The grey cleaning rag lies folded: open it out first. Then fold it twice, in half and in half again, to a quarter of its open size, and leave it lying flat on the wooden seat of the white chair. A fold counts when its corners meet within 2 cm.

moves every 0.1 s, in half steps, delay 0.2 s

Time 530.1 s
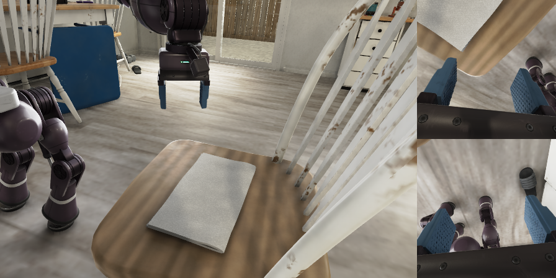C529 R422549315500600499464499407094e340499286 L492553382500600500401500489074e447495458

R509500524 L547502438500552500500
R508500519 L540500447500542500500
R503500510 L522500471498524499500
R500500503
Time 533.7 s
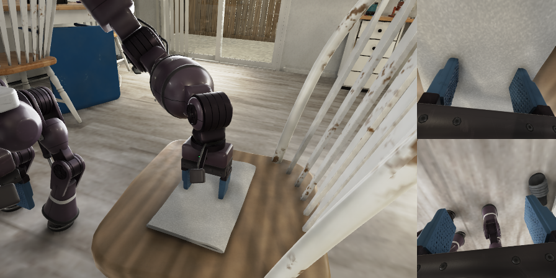C529 R425579321500600500464500407094e344542291 L504595366500600500407500536070e459535439

hold
hold
L497510498500486500500
L492506494500468500500
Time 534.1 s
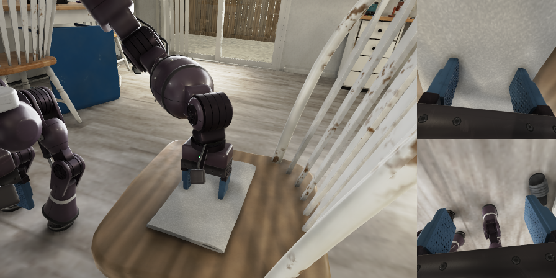C529 R424580321500600500464500407094e344542291 L504595366500600500406500535070e459534439

L487506490500458500500
L486506489500454500500
L487506488500452500500
L487508488502454501500
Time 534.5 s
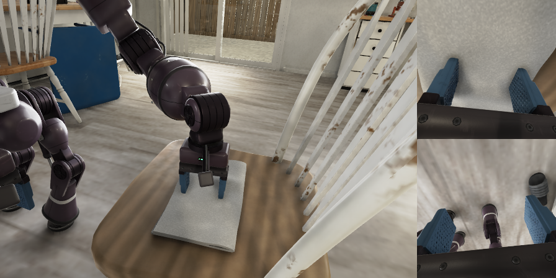C529 R425580321500600500464500407094e344542291 L502595364500600500400500509070e457536437

L486508489502454501500
L486506489500454500500
L486506489500454500500
L487508488500454500500
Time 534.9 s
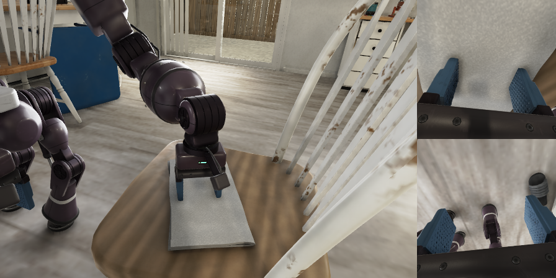C529 R425580321500600500464500407094e344542291 L500595362500600500402500479070e454538434

L487508488500452500500
L487506490500452500500
L487506490502454501500
L486508489502454501500
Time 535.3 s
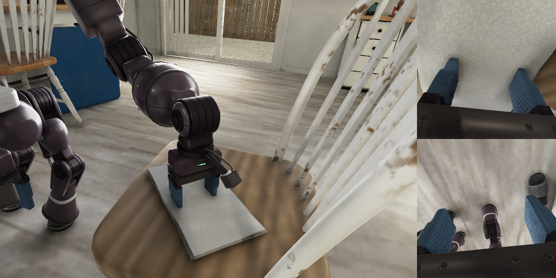C529 R425580321500600500464500407094e344542291 L497595359500600500415500447069e450540431

L487508488500454500500
L486508489500454500500
L486508489500454500500
L487506488500454500500
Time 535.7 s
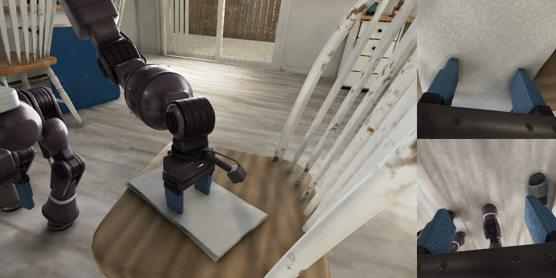C529 R425580321500600500464500407094e344542291 L495595356500600500441500419069e445541427

L487508488502454501500
L486508489502454501497
L489494492500466500500
L494478495500484500490
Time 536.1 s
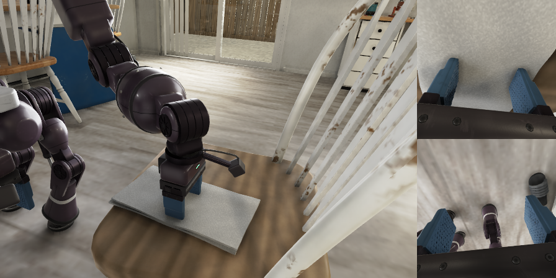C529 R425580321500600500464500407094e344542291 L492595354500600500471500404069e440542423

L490472490503498500490
L480478480504504498476
L471490468506504499500
L466498465506504499475
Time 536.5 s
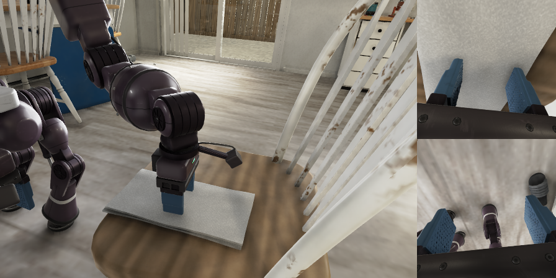C529 R425580320500600500464500407094e344542291 L490590352500600501476501403059e439543422

L464498461506506499500
L462498461506508499500
L473500472506506499500
L488502489503502500500
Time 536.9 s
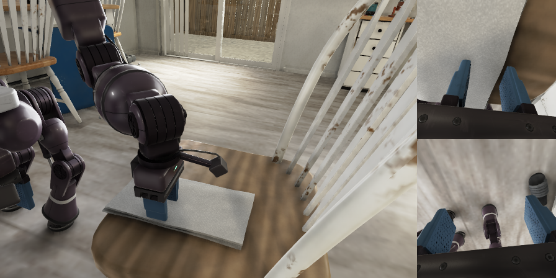C529 R425580321500600500464500407094e344542291 L483590344501600505472505404035e437541416

L498500499
hold
hold
L498512503
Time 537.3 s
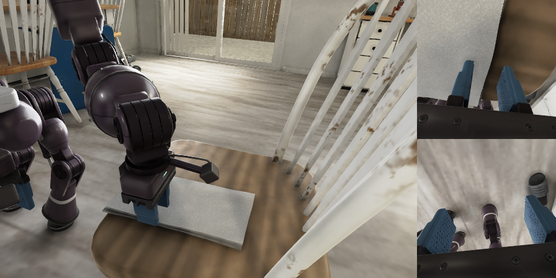C529 R425580320500600500464500407094e344542291 L480589341502600507471507405034e436540413

L492526507e499506512
L490532507500502500500
L495528504
L497518500
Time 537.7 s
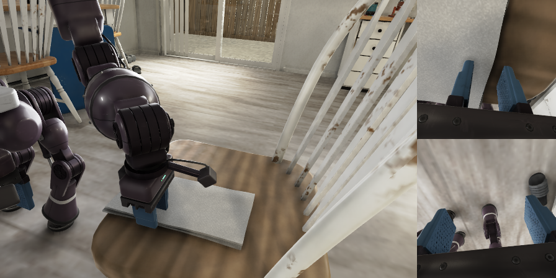C529 R425580321500600500464500407094e344542291 L479593342502600507471507405034e436541414

hold
hold
L501506506500500500489
L503504510500500500478
L504506515
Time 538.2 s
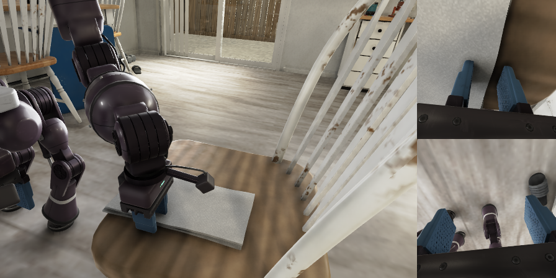C529 R425580321500600500464500407094e344542291 L479595343502600507470508405034e435541415

L505508516
L503508512
L500506503499500502477
L500508503
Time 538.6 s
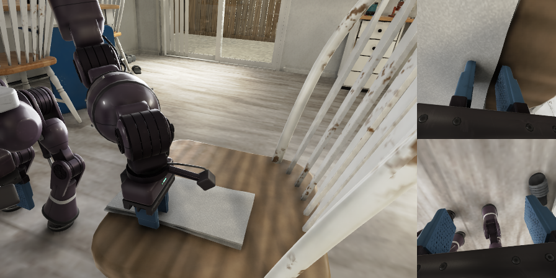C529 R425580321500600500464500407094e344542291 L479595345503600508470508405023e435542416

L501508506
L501496508504500498500
L503480512508498499500
L505468516508498499500
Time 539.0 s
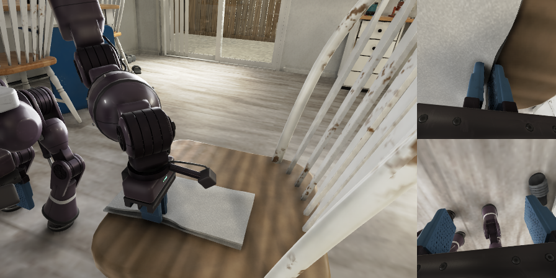C529 R424580321500600500464500407094e344542291 L479594345502600507470508405009e435542417

L507460518
L508452523503500500500
L508450526504500498500
L505470516
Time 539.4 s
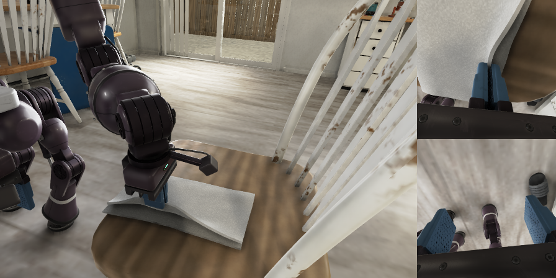C529 R425580321500600500464500407094e344542291 L480588348503599511470512405003e436543418

L502490507
hold
L500500500
hold
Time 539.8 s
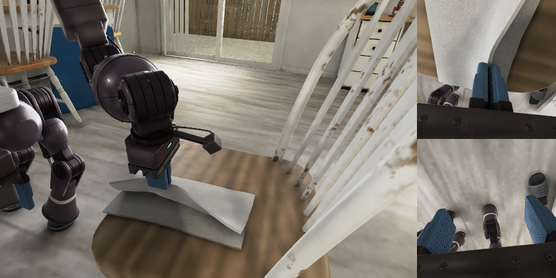C529 R425580321500600500464500407094e344542290 L482581352504599513470514405003e437543421

hold
L505484516497500500500
L513458542492500504500
L519444564488500506500
L522446571486500505500
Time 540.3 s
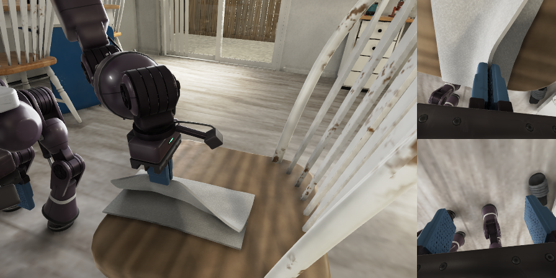C529 R425580321500600500464500407094e344542291 L482578354504599511470512405003e437544422

L524452575486500505500
L525456576486500505500
L525468581489500504500e506508562
L527484585489500504500e503508567
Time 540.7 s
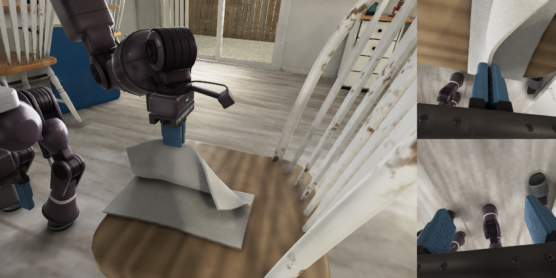C529 R425580320500600500464500407094e344542291 L487566370500600501470501405003e438547434

L528504586489500504500
L526522582490500503500
L524540578
L523556570
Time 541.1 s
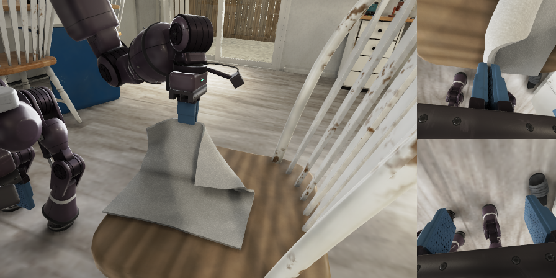C529 R425580321500600500464500407094e344542291 L493565388497600492470492405003e438549448

L519566559503500500500
L512568547504500498500
L510564533505500496500
L508560523507500498500
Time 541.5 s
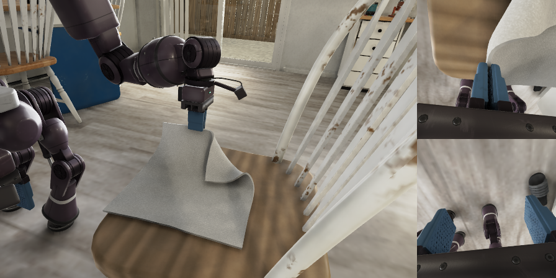C529 R425580321500600500464500407094e344542291 L498577402497600492470492405003e435550459

L505552516507500498500
L502546511507500498500
L501538506507500498500
L502534504504500498511
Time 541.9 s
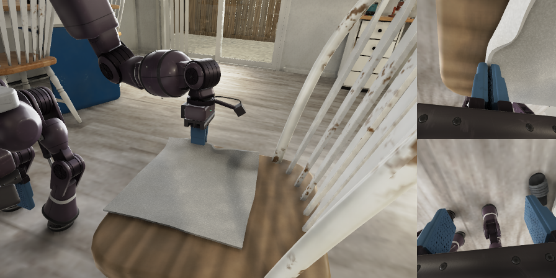C529 R425580321500600500464500407094e344542291 L499591407499600498470498405003e433551463

L500524503503500500500
L498524503
hold
L496520502
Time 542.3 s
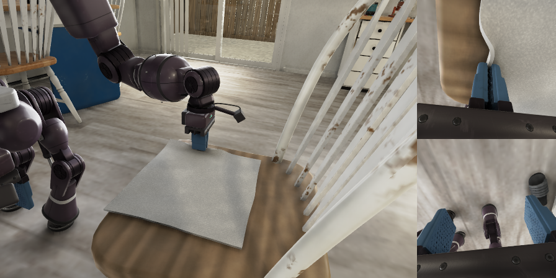C529 R424580321500600500464500407094e344542291 L500593408501600500470500405003e433551463

hold
hold
hold
L500494497500500500504
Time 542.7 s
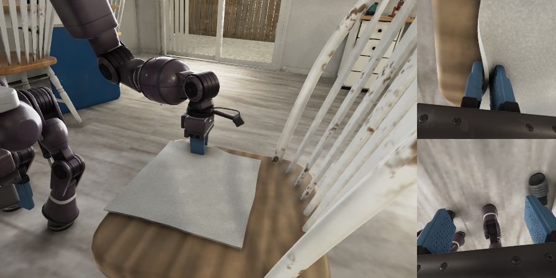C529 R425580321500600500464500407094e344542291 L499596408500600500470500405014e433551463

L497470490
L496444482500500500507
L495444464
L494462448503500500509
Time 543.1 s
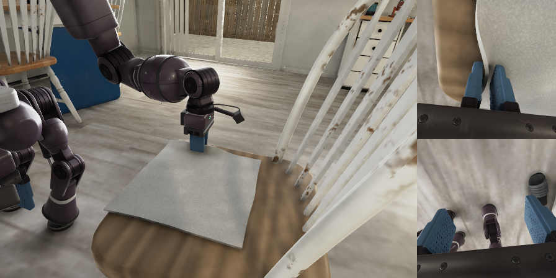C529 R425580321500600500464500407094e344542291 L499591406500600500470500405014e433551463

R500502500 L495484434
L494498428503500500510
L495504424
L495506424
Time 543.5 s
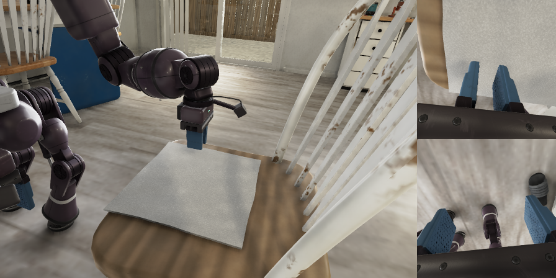C529 R425580321500600500464500407094e344542291 L497585392500600502470502405024e436550452

L493506422501500498500
L493506422503500500504
L494504421
L493504420501500498500
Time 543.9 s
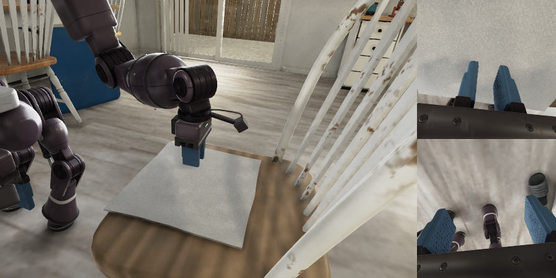C529 R425580320500600500464500407094e344542291 L496586375500600504470504405028e439547439

L494506418501500498500
L494506418501500498504
L494504418503500500500
L494504418
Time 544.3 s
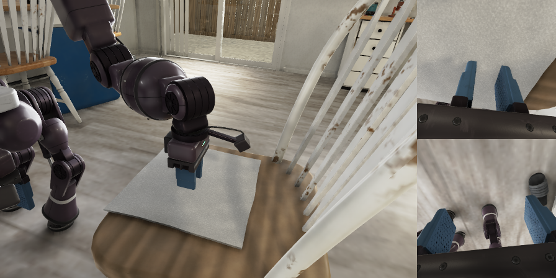C529 R425580321500600500464500407094e344542291 L495587357501600505470505405032e441542424

L493504415501500498500
L493506420501500498500
L497502450
L499500484500500500503
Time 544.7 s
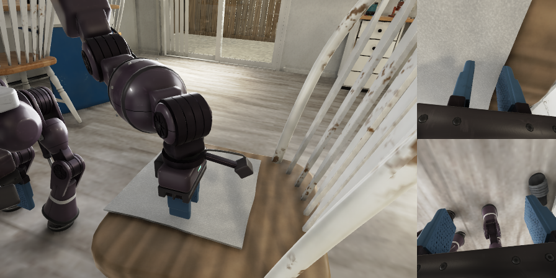C529 R425580321500600500464500407094e344542291 L493588339502600507470507405032e444532407

hold
R500500500 L500500500
hold
hold
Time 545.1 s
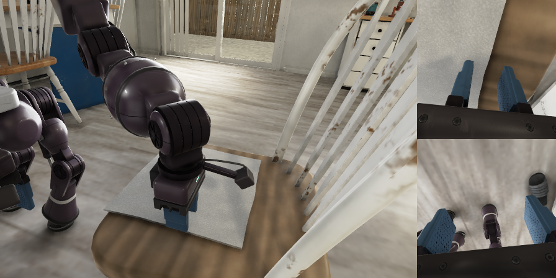C529 R425580321500600500464500407094e344542291 L493588337502600507470507405035e444531405

hold
L506520502500502500500
L509540504
L508544503
L503534500
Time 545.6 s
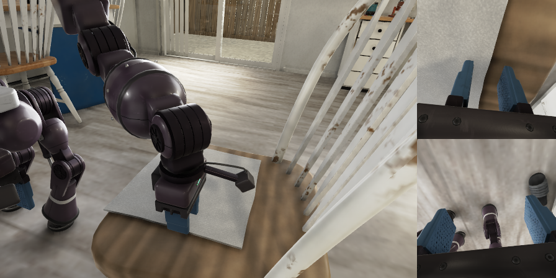C529 R425580321500600500464500407094e344542291 L494591338502600507469507405035e445530405

L500518500
hold
hold
hold
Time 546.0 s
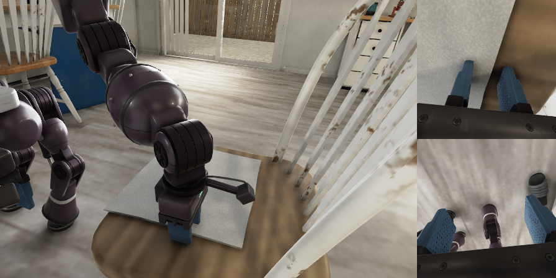C529 R425580321500600500464500407094e344542291 L495596338502600507469507405035e446528403

L501506506503500500489
L503506510507500498478
L504508515512500497500
L506510519515500496469
L504510515511500498500
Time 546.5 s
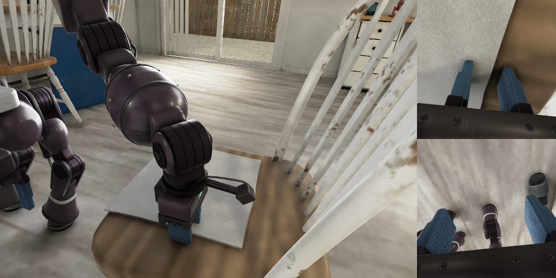C529 R424580321500600500464500407094e344542291 L495596338503600509469510405031e446528403

L502506511
L500494510
L500478513
L504464515500500500500
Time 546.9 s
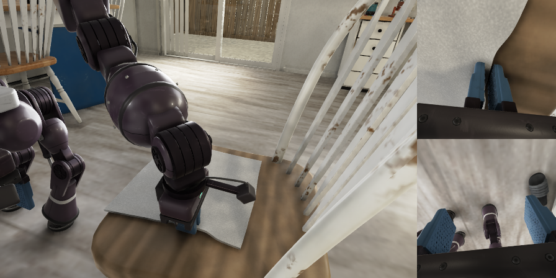C529 R425580321500600500464500407094e344542291 L496596341505598517469517406007e446527402

L506458519
L508450523
L508448526
L506466519
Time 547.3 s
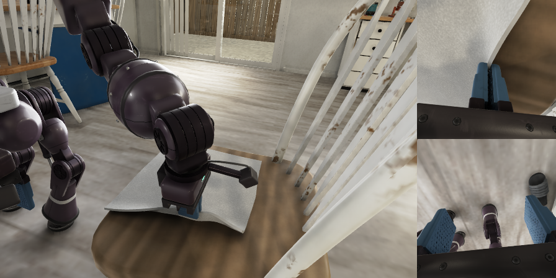C529 R425580321500600500464500407094e344542291 L497589343505598517469517406003e446531407

hold
L500500500
hold
hold
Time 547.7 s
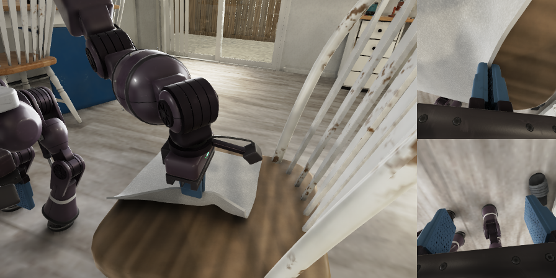C529 R425580321500600500464500407094e344542291 L498582347505598517469517406003e446533411

L505484516496500502500e508508523
L514456541490500503500
L521442563485500504500
L521444568484500505500
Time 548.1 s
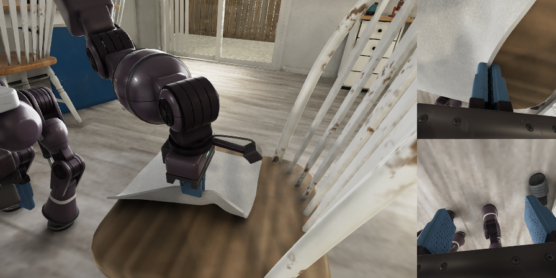C529 R425580321500600500464500407094e344542291 L498580348505599516469516406003e447533413

L523452572485500506500
L524454575485500506500
L524464578485500506500
L526480582486500505500
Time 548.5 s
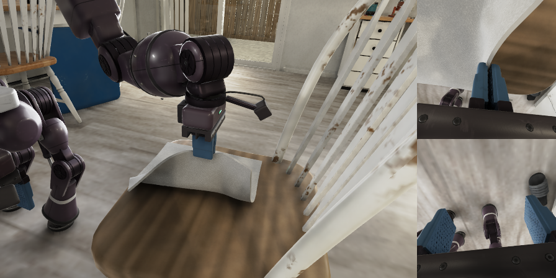C529 R425580321500600500464500407094e344542291 L503567364501600502469503405003e448540429

L527500585489500504500
L528518583490500503500
L525538576493500502500
L523556570
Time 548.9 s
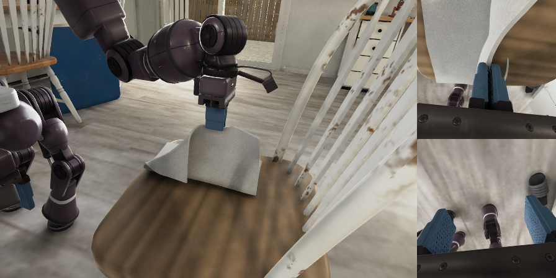C529 R425580321500600500464500407094e344542291 L509564382497600493469492405003e448543442

L519566559503500500500
L514568545504500498500
L510566533507500498500
L508560523508500496500
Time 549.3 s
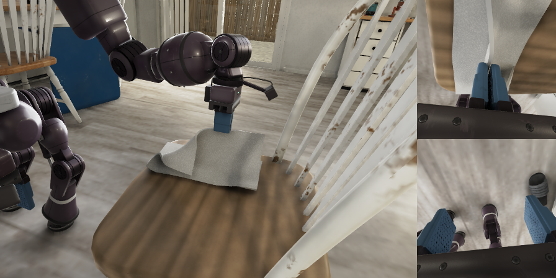C529 R425580321500600500464500407094e344542291 L513574395496600492469491405003e447545450

L505552514508500496500
L501544508507500498500
L501538506
L502534504504500498511
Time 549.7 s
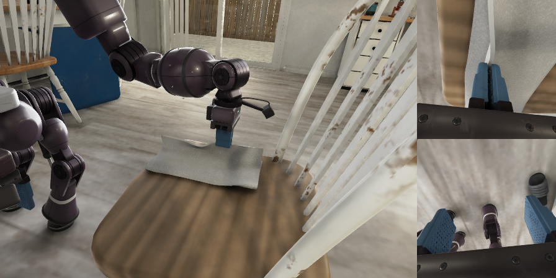C529 R425580321500600500464500407094e344542291 L515589401499600498469498405003e445545452

L500526503
hold
hold
hold
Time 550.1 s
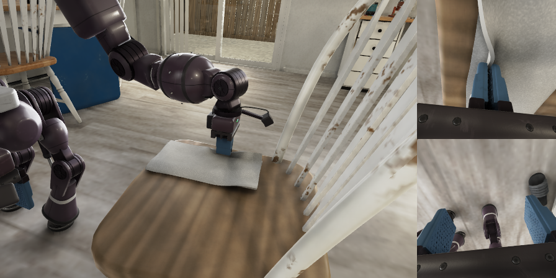C529 R424580321500600500464500407094e344542291 L516592402501600500469500405003e446545452

hold
hold
L501502498
hold
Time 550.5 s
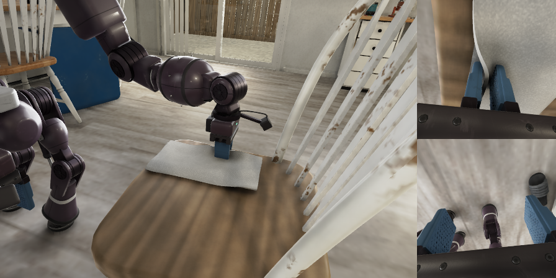C529 R425580321500600500464500407094e344542291 L515595402500600500469500405014e445546452

hold
L500496497500500500504
L496470492
L494446485500502500512
L490448483500516500500
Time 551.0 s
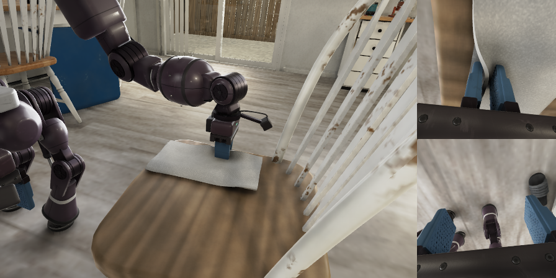C529 R425580321500600500464500407094e344542291 L515594402500600500469500405014e445546452

L485468484500532500520
L485484486500548500500
L487494490502558501509
L487498490502562501500
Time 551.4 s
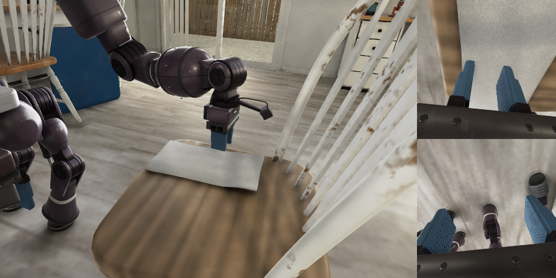C529 R425580321500600500464500407094e344542291 L513585398500600500457500410035e446545453

L487500490499562502509
L486502489499562502500
L484504491500560500509
L484504491500560500500
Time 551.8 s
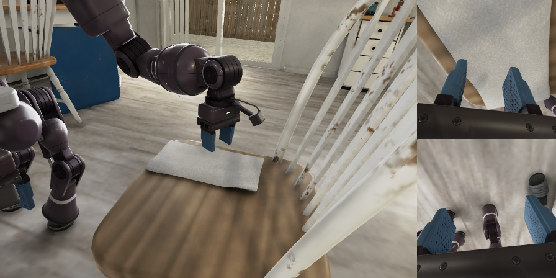C529 R425580321500600500464500407094e344542291 L510584396500600500418500443053e450543458

L484504491499562502509
L486504489499562502500
L486504489500562500509
L483502490500562500500
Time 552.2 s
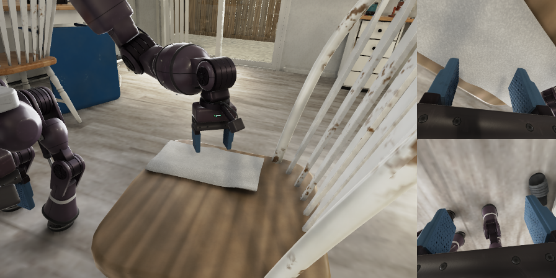C529 R425580321500600500464500407094e344542291 L507584394500600500402500480071e452541461

L484502491500556500500
L492502494500534500500
hold
hold
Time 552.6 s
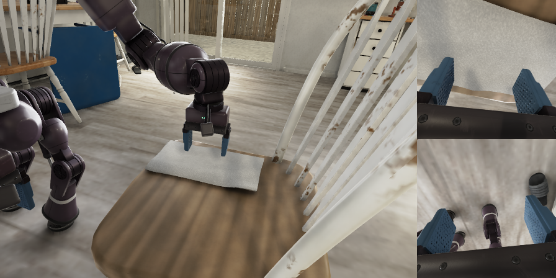C529 R425580321500600500464500407094e344542291 L503585392500600500403500526080e455538463

L504524501
L509546502499496502500
L507550500
L504538501
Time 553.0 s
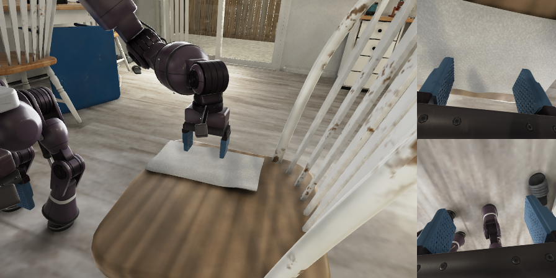C529 R425580321500600500464500407094e344542291 L504589391500600500405500530080e455539462

L500520500
L500508500
hold
hold
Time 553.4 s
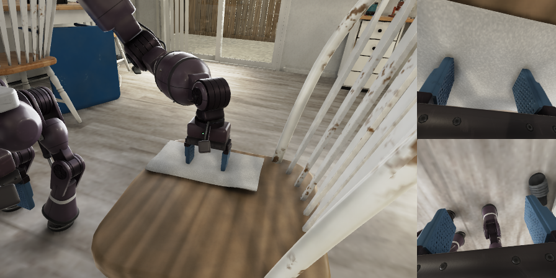C529 R425580321500600500464500407094e344542291 L505595392500600500404500529080e454539461

L486506489
L468506479500498500500
L460506473
L462506474500498500500
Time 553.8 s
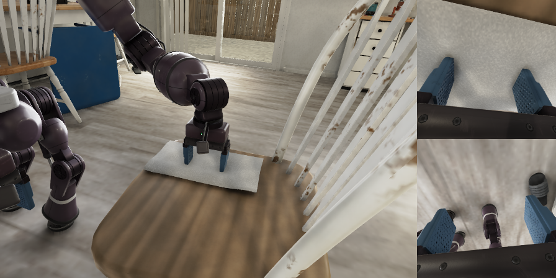C529 R425580321500600500464500407094e344542291 L502595389500600500404500528080e453540460

L462506474500496500500
L461506476
L461506476502498501500
L462504477502498501497
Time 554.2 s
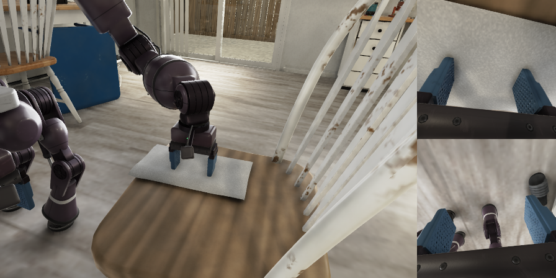C529 R425580321500600500464500407094e344542291 L495595384500600500404500527080e451542459

L474490485
L486474495
L494464501499498502508
L493464502498498496504
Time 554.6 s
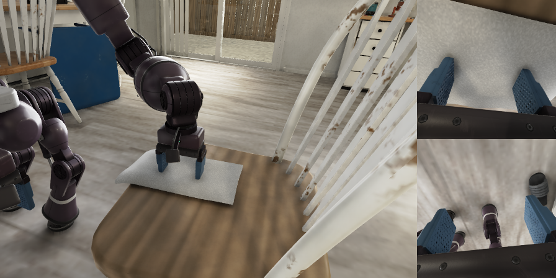C529 R425580321500600500464500407094e344542291 L489593381500600501403500526080e448544457

L473476510496500479500
L452486514492502461490
L440490517488502453491
L440488517486500452489
